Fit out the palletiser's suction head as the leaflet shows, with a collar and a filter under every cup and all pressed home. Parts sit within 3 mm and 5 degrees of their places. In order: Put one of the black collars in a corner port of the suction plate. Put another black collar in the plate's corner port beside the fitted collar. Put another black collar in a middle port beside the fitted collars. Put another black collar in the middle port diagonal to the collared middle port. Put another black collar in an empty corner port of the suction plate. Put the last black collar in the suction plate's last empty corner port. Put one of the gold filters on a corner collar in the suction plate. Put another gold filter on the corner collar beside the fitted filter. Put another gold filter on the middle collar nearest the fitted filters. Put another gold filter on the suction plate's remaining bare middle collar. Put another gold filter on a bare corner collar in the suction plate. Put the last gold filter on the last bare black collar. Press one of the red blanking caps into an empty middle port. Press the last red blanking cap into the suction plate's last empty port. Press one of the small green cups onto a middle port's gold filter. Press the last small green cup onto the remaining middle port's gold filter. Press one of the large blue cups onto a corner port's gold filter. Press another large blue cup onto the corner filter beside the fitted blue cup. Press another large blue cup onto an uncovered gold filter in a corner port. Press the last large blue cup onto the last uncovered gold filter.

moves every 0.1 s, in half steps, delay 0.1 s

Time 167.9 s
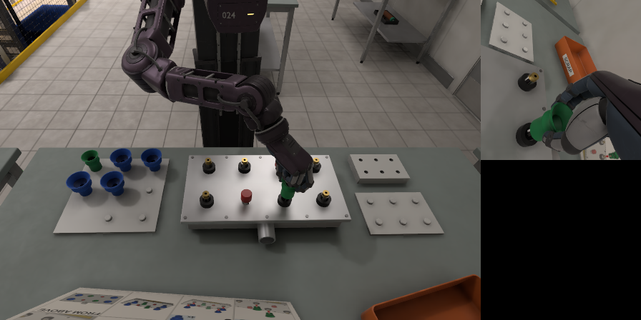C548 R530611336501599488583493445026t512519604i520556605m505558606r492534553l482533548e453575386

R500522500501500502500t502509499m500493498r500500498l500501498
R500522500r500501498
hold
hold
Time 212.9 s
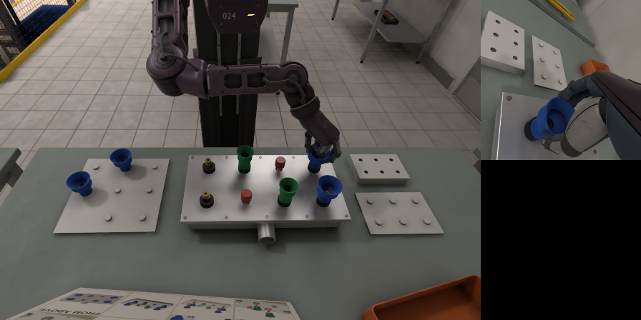C548 R551616362501600492583494445035t513516604i521562605m505564605r491536547l482535543e464577386

Rt500497500i499503500m500503500
Rt500496500i499505500m500506500
Rt500487500i499514500m500514500r500500501l500499503
Rt500486500i500513500m500510500r500497503
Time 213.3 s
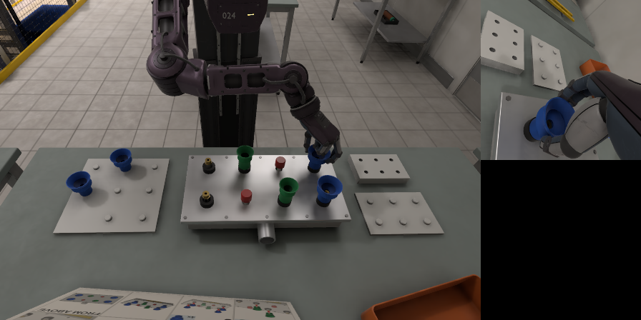C548 R551616361501600492583494445044t513511604i520567605m505569605r491536547l482535543e464577386

Rt500491500i500507500r500499504l500499503
Rt500498500m501501500
R501498502t500502500i500499500r500500502l501498503
R501482502r500500502
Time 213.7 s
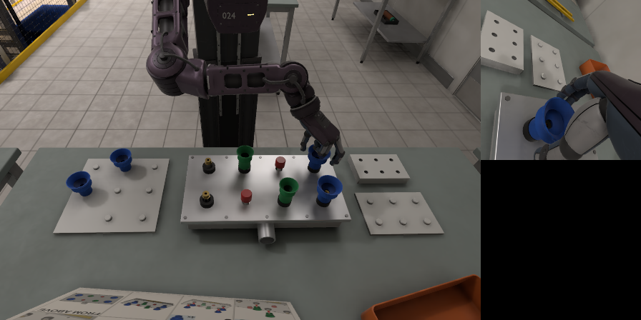C548 R551616361501600492583494445064t513500604i520577605m505577605r491535551l481534547e464577386

R499464503t500501500l501499502
R485454505r500500502l500500502e481470487
R465454505e466472487
R434460505r500500502e435478492
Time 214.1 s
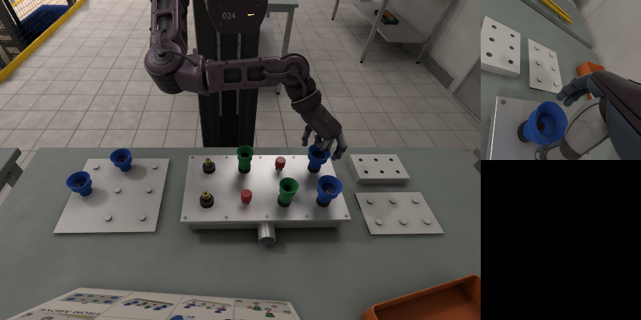C548 R550609361501600491583494445063t513502604i520577605m506577605r491534554l482533550e461572384

R409470508
R392482509r500499501
R385490507
R383498508
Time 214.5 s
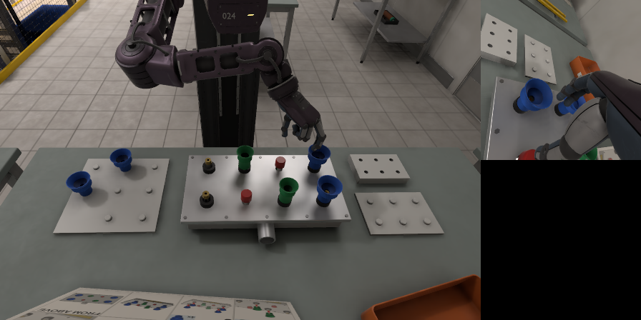C548 R532604362502600491583494445063t513502604i520577605m506577605r491534555l482533550e442571386

R383502508
R383506508
R386508509
R386510509e395474560
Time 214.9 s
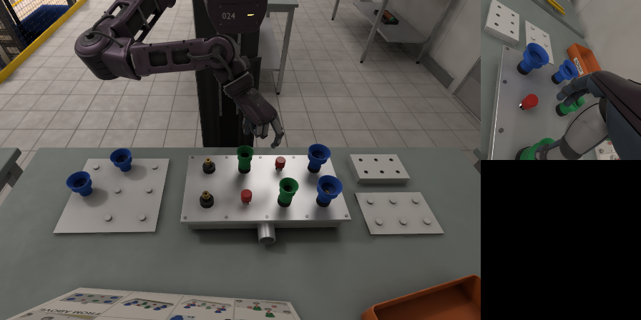C548 R509604363502600491583494445063t513502604i520577605m506577605r491533555l482533550e421569394

R384512510
R385512507
R385514507
R385516507
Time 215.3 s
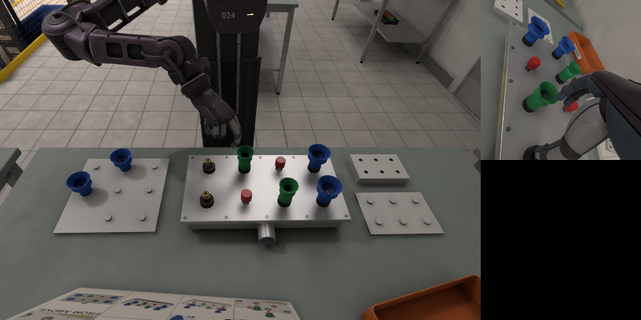C548 R487606365501600491583494445063t513502604i520577605m506577605r491533555l482533550e402563408

R388518508
R385520507
R387522507
R387526507
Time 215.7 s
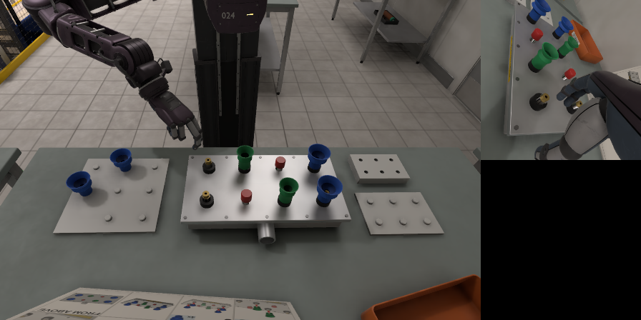C548 R464610366501600491583494445063t513502604i520577605m506577605r491533555l482533550e391555423

R390528508
R389530506
R391532507
R396536507
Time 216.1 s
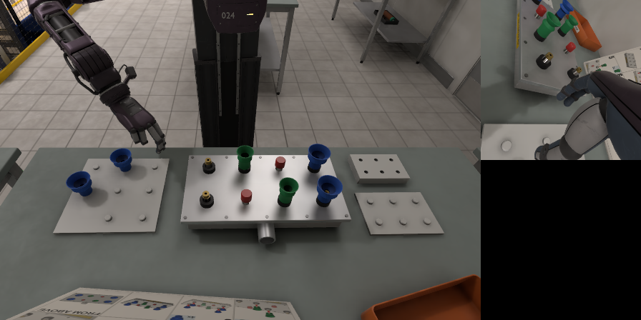C548 R442616367502600491583494445063t513502604i520577605m506577605r491533555l482533550e386549434

R406538505
R429534503
R453528503
R477516502
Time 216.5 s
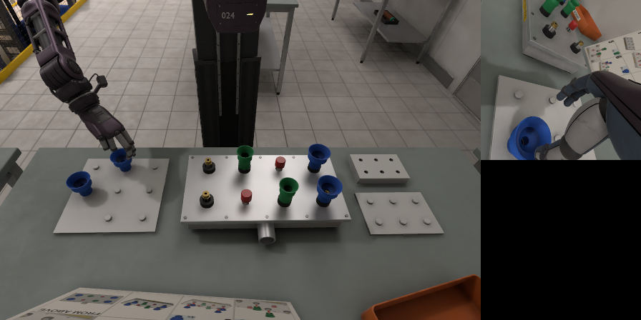C548 R425623368502600491583494445063t513502604i520577605m506577605r491533555l482533550e385547437

R492506501
hold
hold
hold
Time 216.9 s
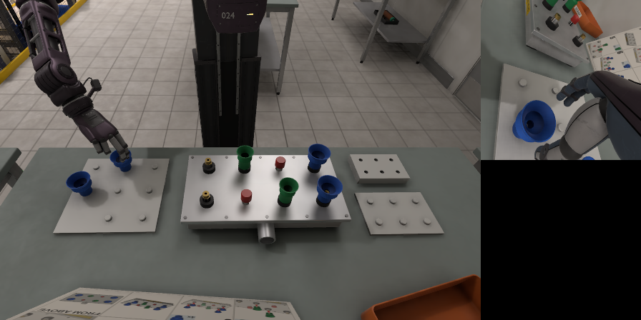C548 R423624369501600491583494445063t513502604i520577605m506577605r491533555l482533550e385548437

hold
hold
R504500498
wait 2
R504498500
hold
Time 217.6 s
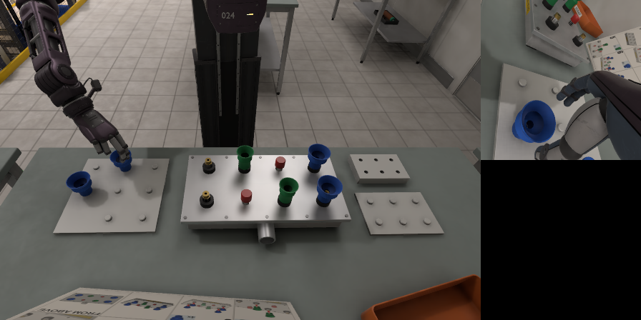C548 R423624368501600491583494445063t513502604i520577605m506577605r491533555l482533550e385548437

hold
R506506508
R511516515
R511526515
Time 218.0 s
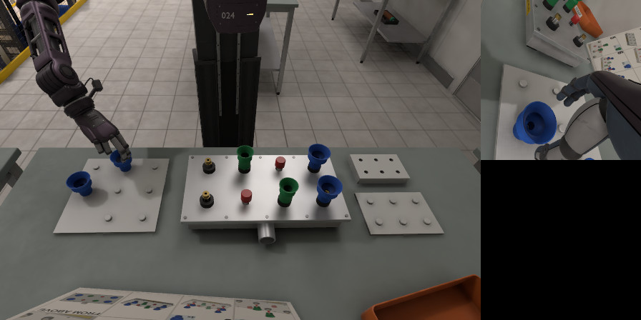C548 R424625370501600491583494445063t513502604i520577605m506577605r491533555l482533550e385548437

R509530509
R504530505
R503526503
R503518501
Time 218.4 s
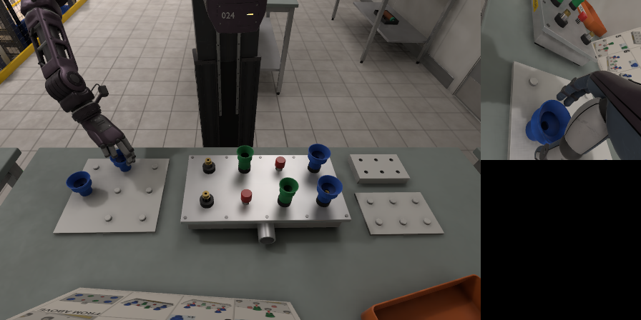C548 R425631371501600491583494445063t513502604i520577605m506577605r491533555l482533550e386550436

hold
R503500501
Rt500507500i500494500m500494500
Rt500513500i500488500m500488500
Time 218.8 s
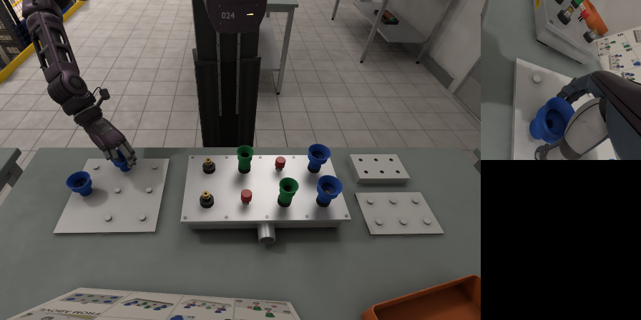C548 R425632371501600491583494445060t513503604i520575605m506576606r491533555l482533550e386550435

Rt500513500i500488500m500488500
Rt500503500i500496500m500495500
Rt500505500i500498500m500498499r500500499l501500499
Rt500510499i499496500m500497499r500500498l501500498
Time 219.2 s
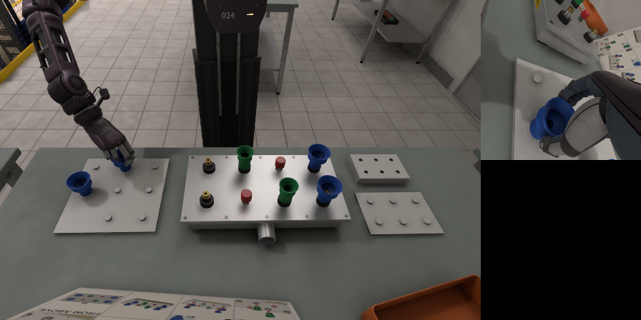C548 R425632371501600491583494445041t513512604i520566605m506566605r491533555l482533550e386550435

Rt501515498i499493499m500494498r500500497
Rl501500498
Rt501514497i499491498m500491498r500500498l501500498
Ri499492499r500500498
Rr500500498l500500498
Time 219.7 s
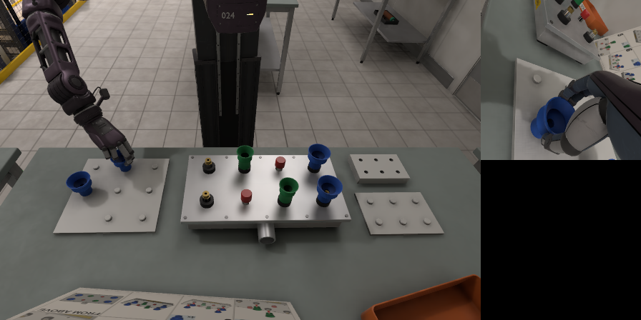C548 R425632371501600491583494445035t513516604i520563605m506564605r492533552l483533547e386550435

Rr500500498l500500498
R504492500
R504480498t501513498r500500498l500501498
R509462496
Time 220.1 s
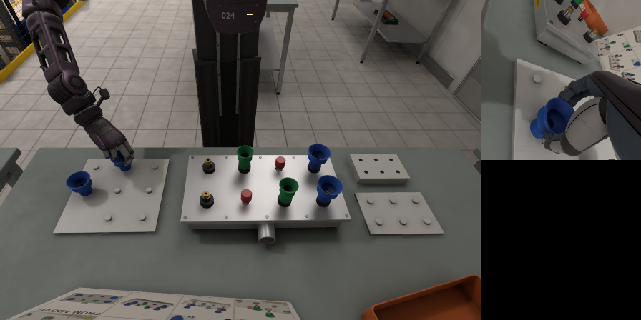C548 R425631371501600492583494445033t513517604i519563605m506563605r492533550l482533545e385550436

R519446489
R540436478
R563434463t501514497i500492499m499492498r500501499l500501499
R580440453
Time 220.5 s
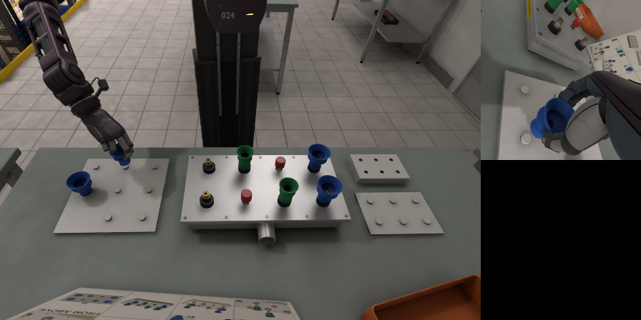C548 R430621368501600491583494445032t513518604i519562605m506563605r492533549l482534544e386548435

R588448448
R594456445e526528436
R596464444r500501499
R597470443
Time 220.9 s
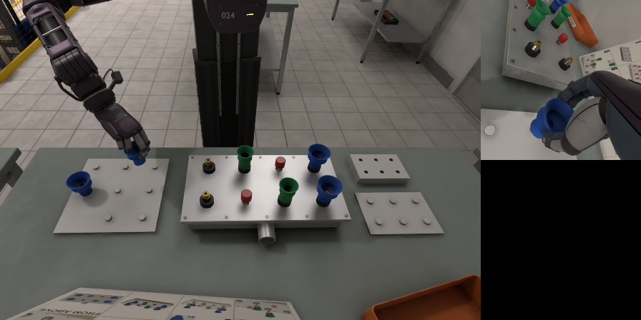C548 R446612358501600492583494445030t513518604i520561605m505562605r492534548l482535543e390554424

R599478443
R599482443
R599486443t500513498r499501500
R598492445
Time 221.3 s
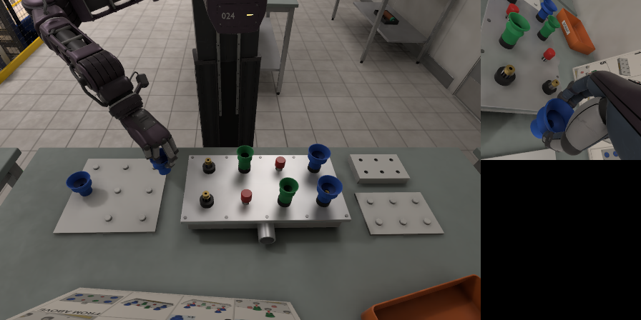C548 R465608346501600492583495445030t513519604i520561605m505562605r492535547l482535543e401559408

R595500447
R581504455
R560506467t501511498m500493499
R536506482t501510498i500495499m500494499
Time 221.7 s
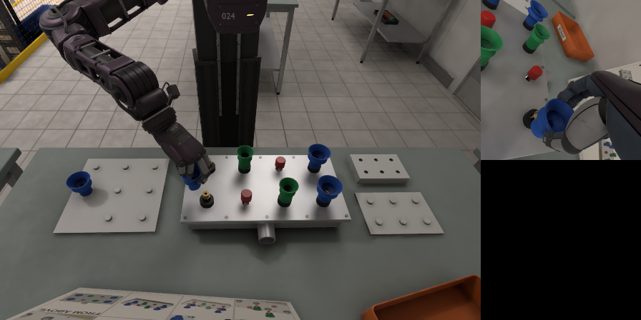C548 R482608336501600492583495445029t512519604i520561605m505562605r491536547l482535543e414563397

R516502493t500509498
Rt500508499i499496500m500495499
hold
Rt501513497i499494499m500493498
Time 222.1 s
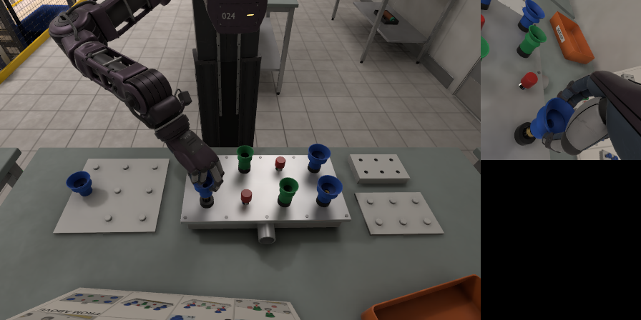C548 R485608334501600492583494445033t512516605i520562605m505563606r491536547l482535543e416564396

Rt501515497
Ri499493499
R500498504t502516497i499492499m500491498
hold
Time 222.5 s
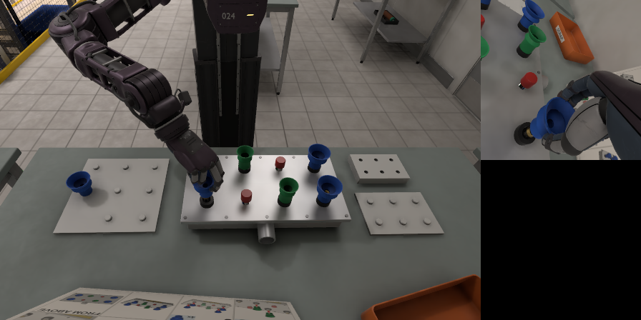C548 R484608335501600492583494445034t512516604i521563605m505564606r491536547l482535543e416564396

R500500504
hold
hold
hold
hold
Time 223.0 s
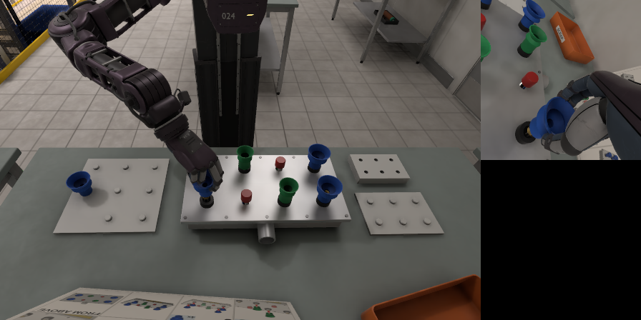C548 R484609335501600492583494445035t513516604i521563605m505564606r491536547l482535543e416564396

R500502500
R500508500
R503514501
R503516503
R502516504
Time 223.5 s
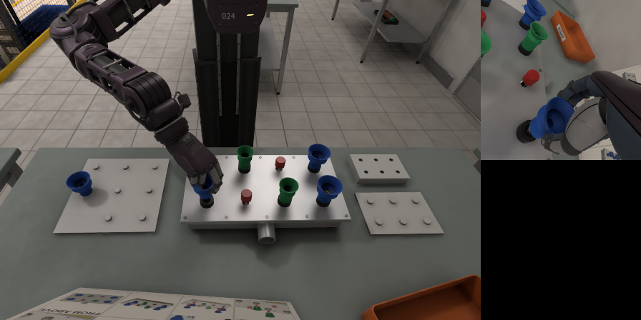C548 R484611335501600492583494445035t513516604i521563605m505564606r491536547l482535543e416565396

R501518502
R501516502
R501510502
hold
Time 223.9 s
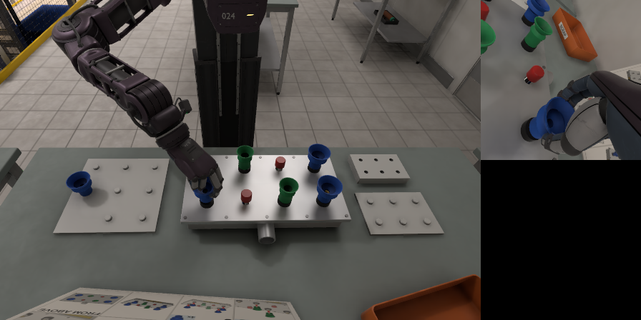C548 R484614335501600492583494445035t513516604i521563605m505564606r491536547l482535543e416566396

hold
hold
R503506503t502524494i498487497m500486495
R503512503t503528491i497484496m500484494
R503518503t503529491
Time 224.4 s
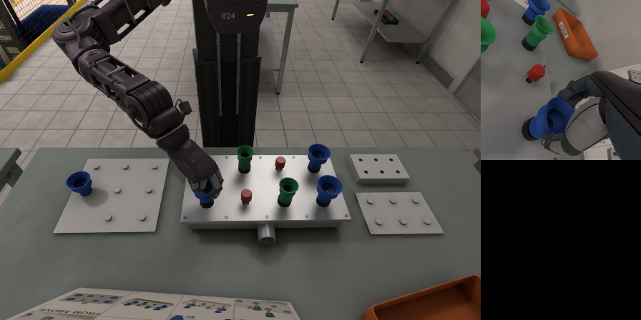C548 R484615335501600491583494445034t513516604i521562605m505564606r491536547l482535543e417567396

R501520502t503530491m500484494
R501526502t503532490i498484496m500483494
R500530500t504533489i498483496m500482494
Rt503533489i498484496m500483494
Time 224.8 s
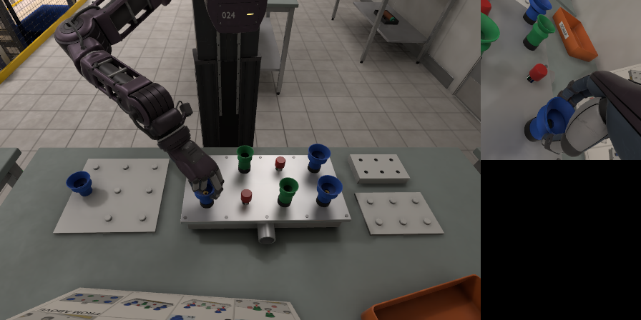C548 R484616335502599490583493445034t512516604i521562605m505564605r491536547l482535543e417567396

hold
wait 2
R499518498e498498501
R499508498
R501500497
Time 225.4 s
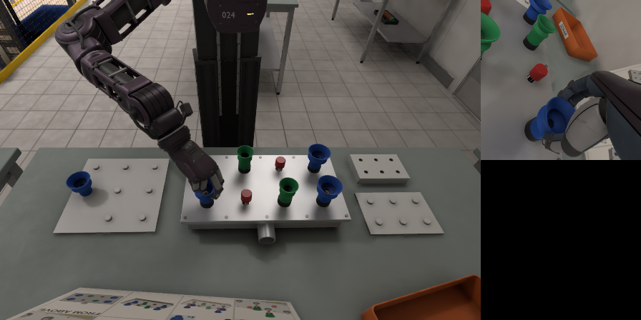C548 R484616335502600490583493445034t512517604i521563605m505565605r491536547l482535543e417567396

R501492497
R502490499t503531490m500483495
hold
hold
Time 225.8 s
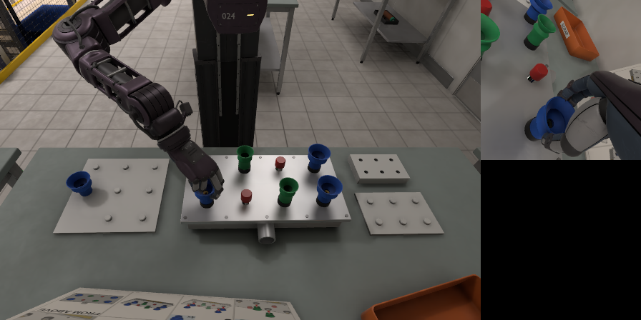C548 R484616335501600492583494445034t513516604i521563605m505565605r491536547l482535543e416566396

R502494499t502523494i498488498m500487497
R502498499t500508499i499496500m500496499
Rt500499500i500501500m500501500
Rt500497500i500503500m500503500
Rt500496500i500504500m500506500
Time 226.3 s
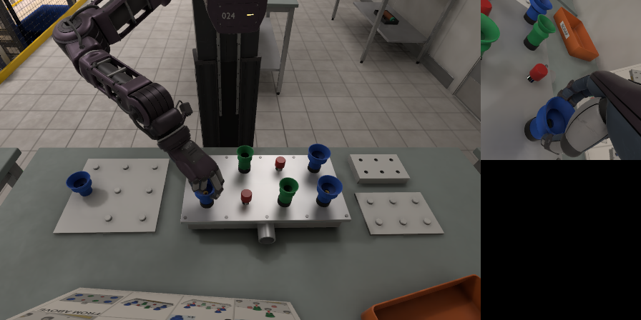C548 R484616335501600491583494445038t513514604i521565605m505565605r491536547l482535543e417566396

R500498500t500486500i499513500m500514500r500500503l500500502
Rt499485500i499514500m500509500r500499503l500499503
Rt500491500i499508500r500499506l501498505
Rt500499500i499501500
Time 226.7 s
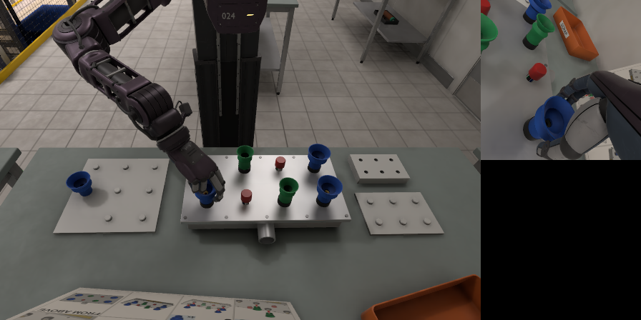C548 R484616334501600492583494445064t513501604i520578605m505577605r491535550l482534545e417566396

R503496503i500498500l500500502
R503482503r500500502l500500501
R501464502l500500502
R489452505
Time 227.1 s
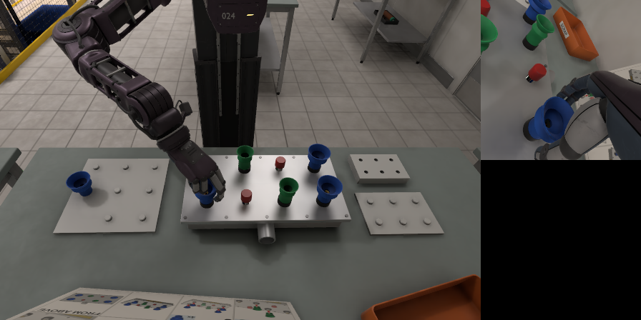C548 R484614335501600492583494445062t513501604i520577605m505577605r491534554l482533549e416565396

R473450508
R444464512r500499501
R419480514
R399500519
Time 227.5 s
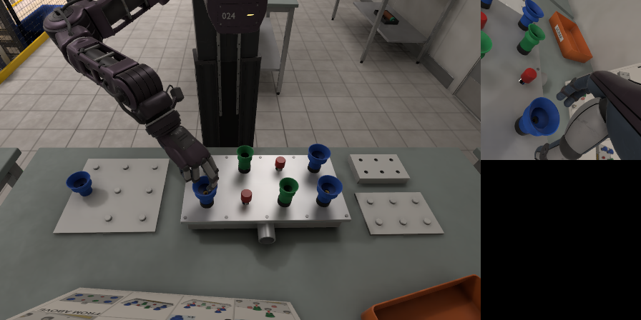C548 R477606336501600491583494445062t513502604i520577605m505577605r491534555l482533550e409561400

R391514520
R389522521
R389526521
R389530521
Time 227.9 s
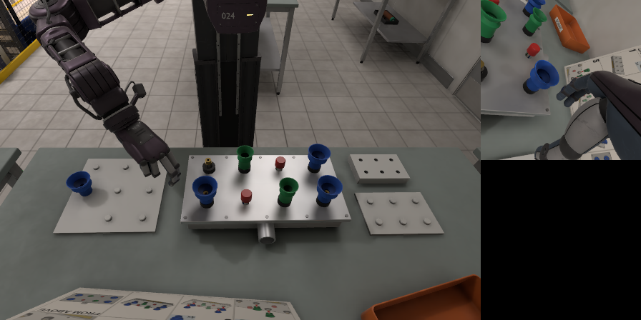C548 R456608339501600491583494445062t513502604i520577605m505577605r491533556l482533550e399560411

R391532520
R393534519e472488541
R393534519
R390534518
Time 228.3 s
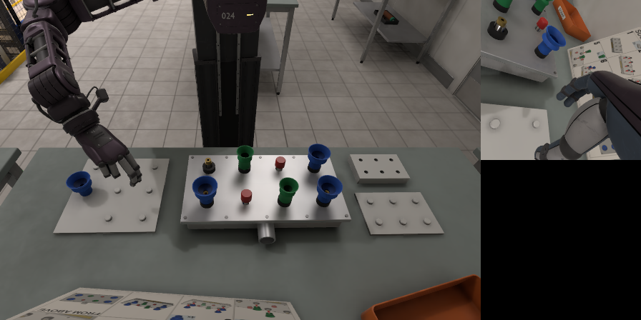C548 R434615343502600491583494445062t513502604i520577605m505577605r491533556l482533550e393558420

R393534519
R396532518
R403528517
R425520514
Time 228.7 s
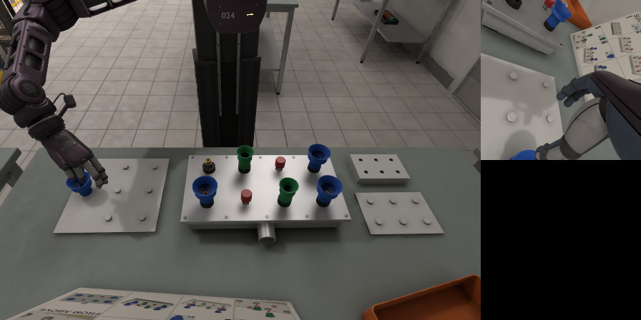C548 R413621346502600491583494445062t513502604i520577605m505577605r491533556l482533550e391559424

R448514510
R472508506
hold
hold
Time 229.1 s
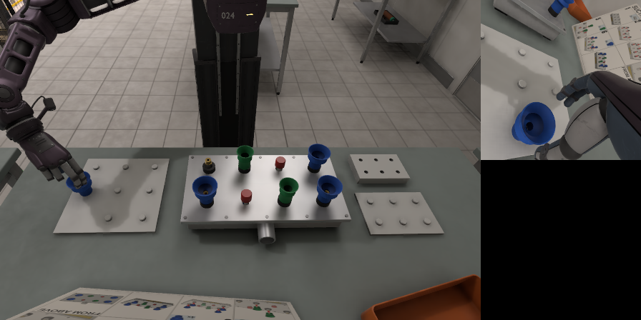C548 R403624348502600491583494445062t513502604i520577605m505577605r491533556l482533550e391560424

hold
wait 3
R504498500
hold
hold
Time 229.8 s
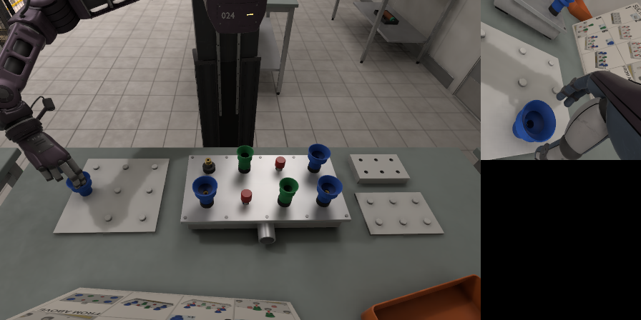C548 R404624348501600491583494445062t513502604i520577605m505577605r491533556l482533550e391559424

hold
R506506508
R509516516
R509524516
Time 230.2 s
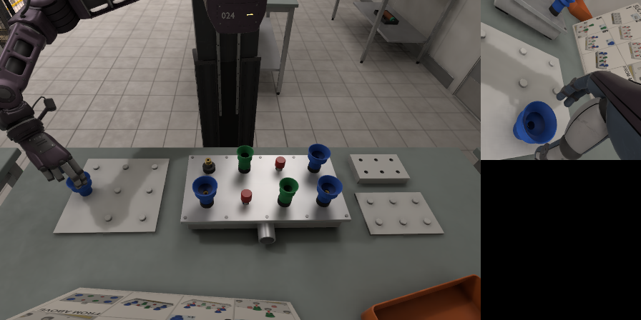C548 R404625349501600491583494445062t513502604i520577605m505577605r491533556l482533550e391559425

R507528510
R506530504
R503528503
R503518503
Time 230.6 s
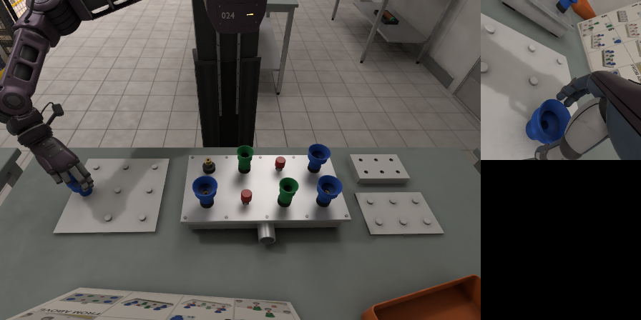C548 R405631350501600491583494445062t513502604i520577605m505577605r491533556l482533550e392562425

hold
hold
R503498501t500507500i500494500m500494500
Rt500513500i500488500m500488500
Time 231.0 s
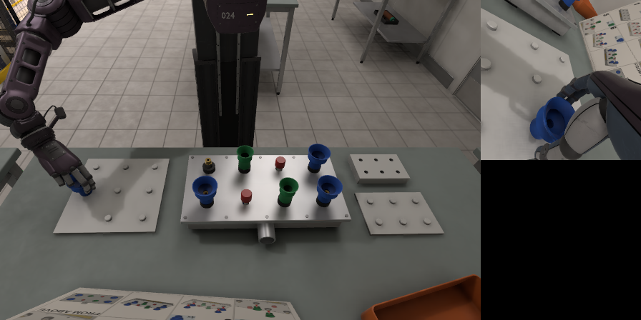C548 R405632350501600491583494445060t513503604i520575605m505575605r491533556l482533550e392562424

Rt500512500i500489500m500488500
Rt500507500i500493500
Rt500504500i499498500m500498500r500500499l500500499
Rt501510499i499497500m500497499r500500498l501500498
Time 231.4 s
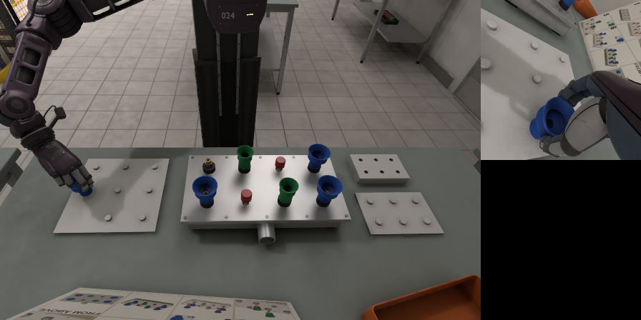C548 R405632350501600491583494445039t513513605i520565606m505565606r491533555l482533550e392562424

Rt501515497i499494499m500495498r500500497
Rm500494498l501500498
Rt500514498i499491499m500491498r500500498l501500498
Rr500500498
Rm500491498r500500498l500500498
Rt501514497i500493499r500500498l500500498
hold
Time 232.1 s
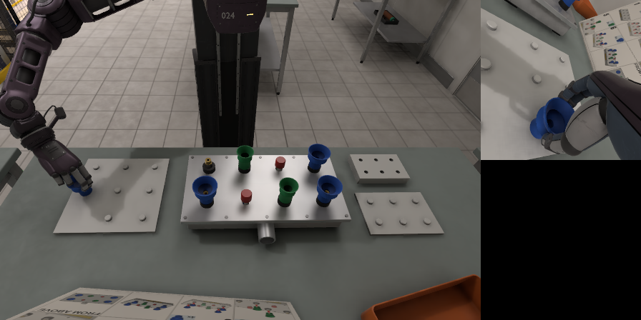C548 R405632350501600491583494445034t512516604i519563605m505563605r492533551l482533546e392562424

Rr500501498l500501498
R503490501
R504476500
R517460503r500501498l500501499
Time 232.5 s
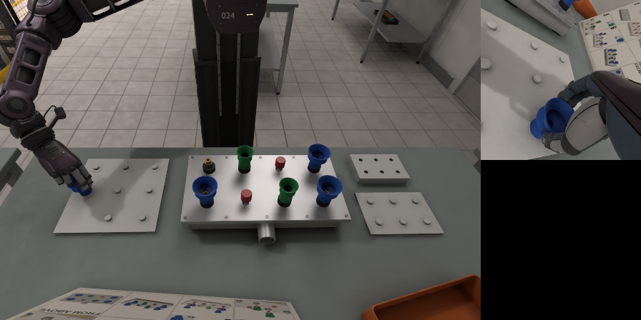C548 R405631350501600491583494445032t513518604i520562605m505563605r492534549l482534544e391561425

R540446506t501514498i499493499m500491498
R566438510
R588436511
R606440512
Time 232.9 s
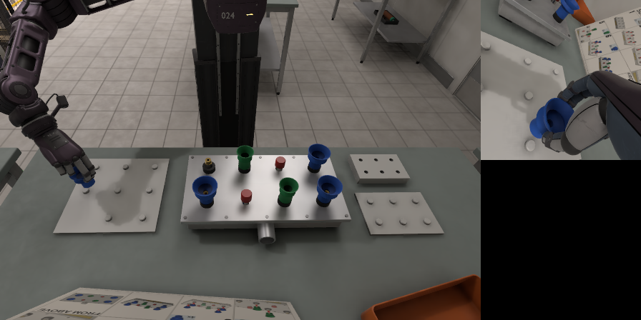C548 R414621352501600491583495445031t513518604i520561605m505562605r492535547l482535543e389555428

R614448515t500512497m500493498r500501499
R618456515t500510498i500495499m500494499
R618462515t500508499i500496500m500495499e508498479
R622466513t500507499
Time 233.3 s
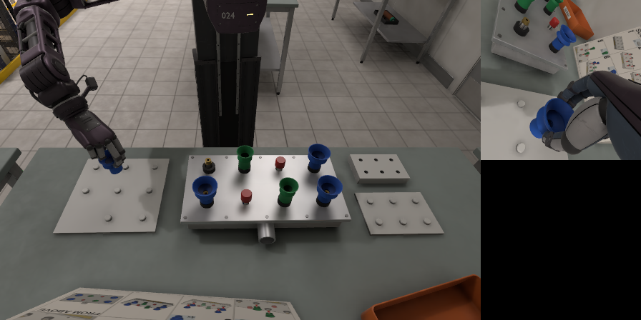C548 R435612354501600491583495445030t512518604i520561605m505562605r492536547l482535543e389554427

R623470515i500497500
R626478516t500506499i500498499m500497499r500500501
R624486517t501504499l500500501
R623494515t501503500i500499500m500498500r500500502l500500502
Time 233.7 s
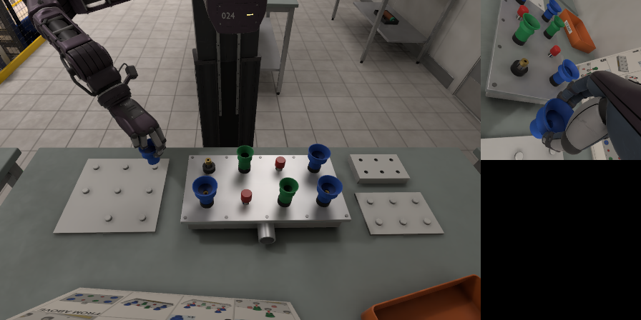C548 R458607357501600491583495445031t512518604i520561605m505562605r492536547l482535543e394557418

R620502514t501505499i500498500m499496499r500499502
R604508513t500510498i499496499m499494498r500500501
R579510511t500511498i499495499l501500499
R548510509i499495499r500501499
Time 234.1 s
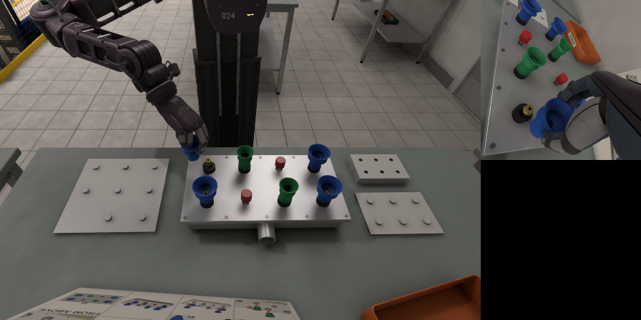C548 R480607359501600492583495445031t513518604i520561605m505562605r492535549l482535545e403564408

R522506505t501513497i500494499m500493498r500501498
Rt501514497m500492498
Rt501515497i499492499m500491498l500501499
hold
